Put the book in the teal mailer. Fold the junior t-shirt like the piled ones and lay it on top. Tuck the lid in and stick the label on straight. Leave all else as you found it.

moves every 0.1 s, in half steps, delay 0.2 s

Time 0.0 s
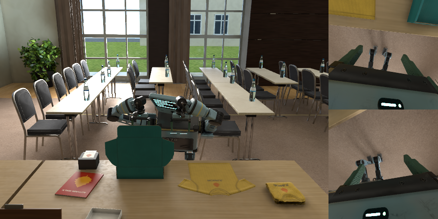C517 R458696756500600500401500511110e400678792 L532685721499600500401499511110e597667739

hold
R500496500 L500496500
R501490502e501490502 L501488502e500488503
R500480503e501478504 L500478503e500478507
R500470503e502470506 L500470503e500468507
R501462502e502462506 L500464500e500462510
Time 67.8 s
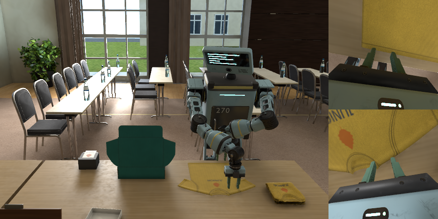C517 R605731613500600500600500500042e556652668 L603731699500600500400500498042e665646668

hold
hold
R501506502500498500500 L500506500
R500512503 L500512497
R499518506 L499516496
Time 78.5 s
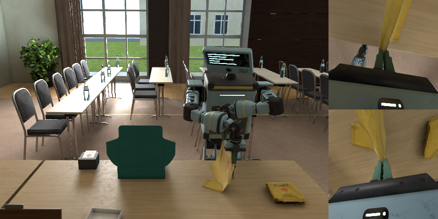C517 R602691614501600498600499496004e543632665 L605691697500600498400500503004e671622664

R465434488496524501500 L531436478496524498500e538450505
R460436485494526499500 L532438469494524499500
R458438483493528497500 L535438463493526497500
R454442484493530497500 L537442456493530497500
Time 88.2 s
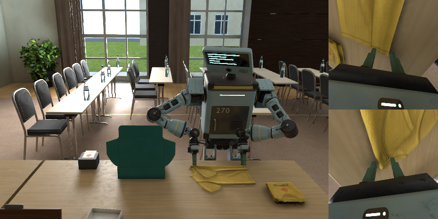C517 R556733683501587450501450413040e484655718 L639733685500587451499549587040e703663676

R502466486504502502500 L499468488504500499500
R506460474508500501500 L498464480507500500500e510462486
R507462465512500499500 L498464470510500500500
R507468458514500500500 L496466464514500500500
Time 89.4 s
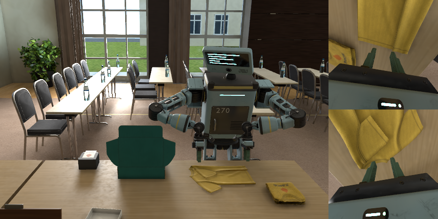C517 R560714662500597475501475403040e488643702 L638714666501597475499525597040e711643671

R508476453517502500500 L497476455517500500500
R509476451517502500500 L496476456517500500500
R509476454517500500500 L496476456516500498500e489478491
R509478454516500501500 L495478459514500500500e487480492
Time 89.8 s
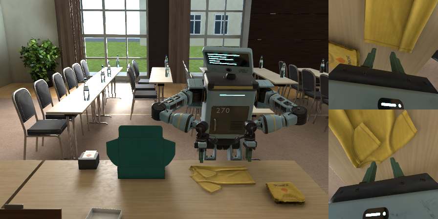C517 R562709651500599488501488401040e493641694 L637709656500599488498512599040e712638670

R508482463513500501500 L496482466513500501500
R506486474509500499500 L498488477510500500500
R501494487504500499500 L499494488
hold
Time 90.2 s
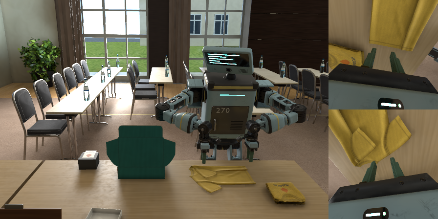C517 R564704642500600499501499400040e500639687 L636704648500600499498501600040e709635669

hold
R500500500
R500502497500500500493 L502502499500500500493
R503510488 L504512495
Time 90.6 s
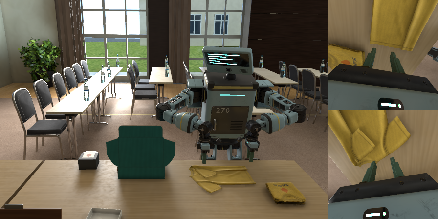C517 R564704641500600500501500400040e501638686 L636704647500600500499500600040e709635668

R508522477 L505524489
R513536463 L506538481
R515544452 L507548475
R517548448498500501500 L509554474
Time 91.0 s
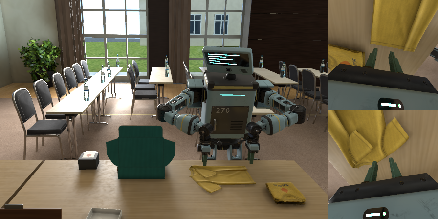C517 R565707638500600500501500400033e503640684 L637707646500600500499500600033e709636669

R517548448e547516473 L508554477
R516550450e549518475 L508554480
R515552452e548524478 L505554479
R514560461 L504558482
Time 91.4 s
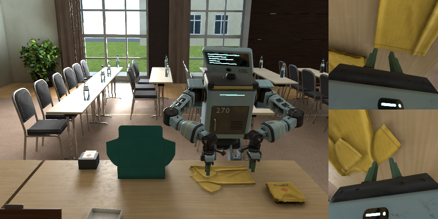C517 R569718626500600500501500400033e513644679 L639719640500600500499500600033e707642669

R512558465 L506552484500500500500
R509550474 L505542489
R504538485 L501532494
R501520494 L500518497e493502500
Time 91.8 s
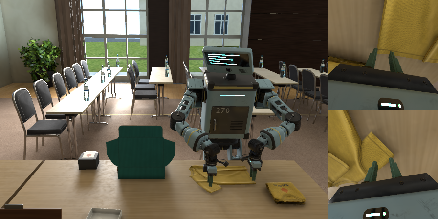C517 R572731618500600500501500400033e523650675 L640731636500600500499500600033e704649670

L500506500
R500500500
R500502500500498500500
hold
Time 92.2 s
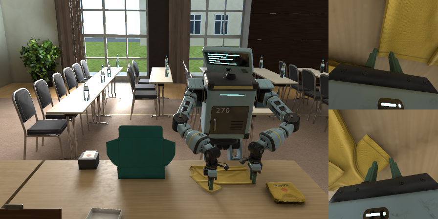C517 R572734617500600500501500400033e527653674 L640734636500600500499500600033e702650670

hold
R500502500 L500502500
R496512505 L501512504
R493520507500502500500 L500520507
R493518505 L501518504
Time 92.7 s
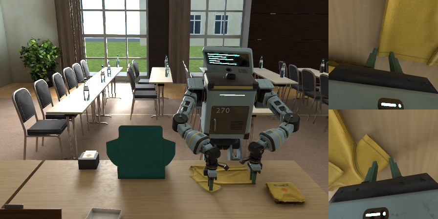C517 R572734616500600500502500400033e527653674 L640734636500600500499500600033e702650670

R498510501 L500510500
R500508500 L500508500
R500508500
R500508500
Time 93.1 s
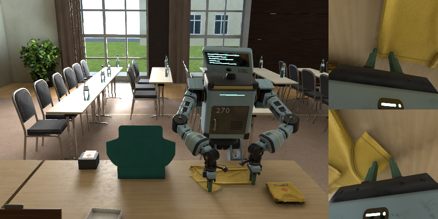C517 R571738617500600499501499400033e527655675 L640737637500600500499500600033e702652671

L500506500
R500508500
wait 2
R500506500502500499497 L500506500500500500497
hold
R500506500501500502497 L502504499498500501497
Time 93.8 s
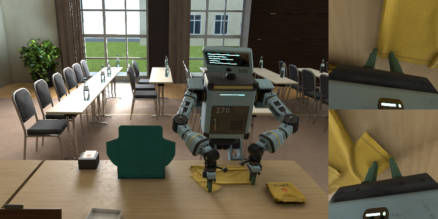C517 R571738617500600499501499400033e527655675 L640738637500600500499500600033e701652671

hold
R500506500500500500497 L502504499500500500497
hold
R498504501500500500497 L502506499500500500497
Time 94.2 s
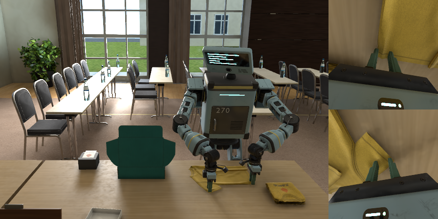C517 R571738617500600500501500400028e528655675 L640737637500600500499500600028e702652671

hold
R500506500501500502497 L502506499499500498497
hold
R498508501500500500497 L502506499500500500497
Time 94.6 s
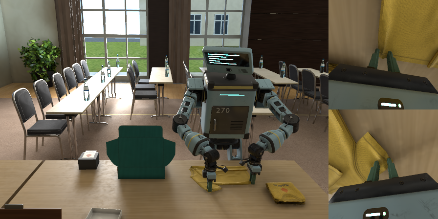C517 R571738617500600500501500400023e527655675 L640737637499600500499500600023e702652671

hold
R498506501502500499497 L502506499500500500497
hold
R498508501501500502497 L502508499500500500497
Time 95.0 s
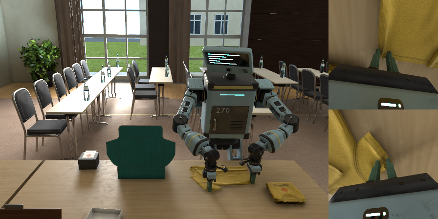C517 R571738617500600499501499400018e527655675 L640737637500600500499500600019e702652671

L502506499
R498508501501498502497 L502506499500500500497
hold
R498506501500500500497 L502506499499500498497
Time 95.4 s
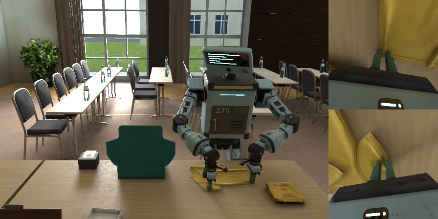C517 R571738617500600500501500400013e528655675 L640737637500600500499500600014e702652671

hold
R498508501500500500497 L502508499500500500497
L502506499
hold
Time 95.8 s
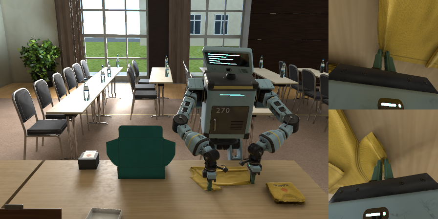C517 R571738617500600500501500400008e527655675 L640737637500600500499500600009e702652671

hold
L502508499500500500497
R498508501501500502506
L502506499
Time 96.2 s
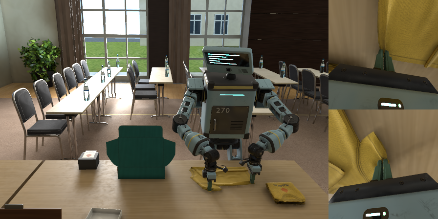C517 R571738617500600499501499400004e527655675 L640737637500600500499500600004e702652671

L502506499499500498506
hold
R498506501
hold
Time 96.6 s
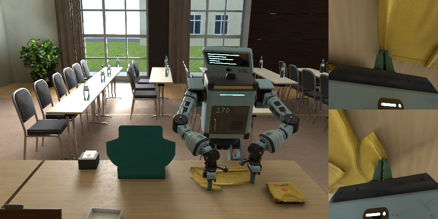C517 R571738617500600499501499400004e527655675 L640737637500600500499500600004e702652671

hold
R498506501502500499490 L502506499500500500490
hold
R498496501 L503502500
R500486503 L503496500
R500472503 L503488500
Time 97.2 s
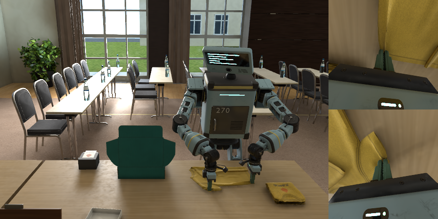C517 R571738617500600500501500400003e527655675 L640737637500600500499500600003e702652671

R499464506 L501482502
R500458510 L500480503
R502456516 L499478506500500500500
R500454524498500501500 L500476507496500501500
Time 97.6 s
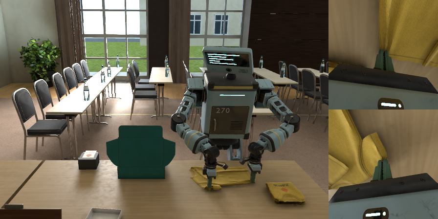C517 R571733618500600500501500400003e524653675 L640735637500600500499500600003e703651671

R501454532494500499500 L501476512492500499500
R501454539490500500500 L500478514487500499500
R499456547487500499500 L500478517483500500500
R500462554484500499500e450476526 L500480520478500501500
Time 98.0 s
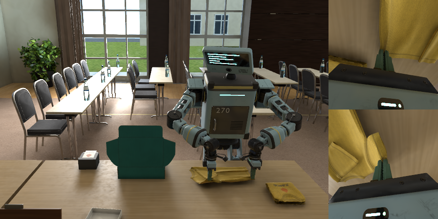C517 R571722623500600497501497400003e517648677 L640730639500600496499504600003e706648671

R499468560483500500500 L501484522474500499500
R499476564478500501500 L499488523470500499500
R500484569478500501500 L499492523468500501500
R501496570478500501500 L500496524470500499500e505506504
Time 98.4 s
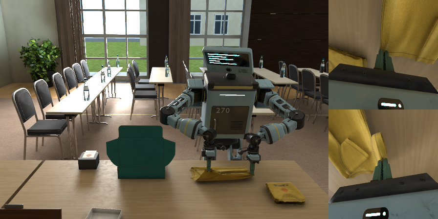C517 R571713635500599485501485401003e506643683 L640725643500598480499520598003e710646671

R500504569477500499500 L499500523470500499500e500510503
R499514567477500499500 L500504520470500499500e495520503
R500522562480500500500 L500508520473500500500e493528505
R501530556483498500500 L498512518476500500500e492530506
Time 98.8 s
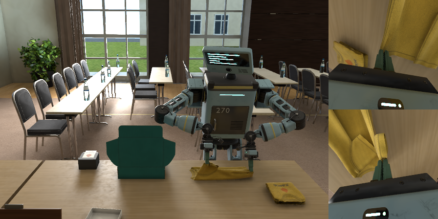C517 R571711650500594467501467406003e498645691 L640724648501590457499543590003e712647672

R501534549486498500500 L499514513478500501500e490526507
R500538542488500501500 L500518510484500502500
R500542534491500501500 L501520509490500500500
R500542527 L500520507494500499500
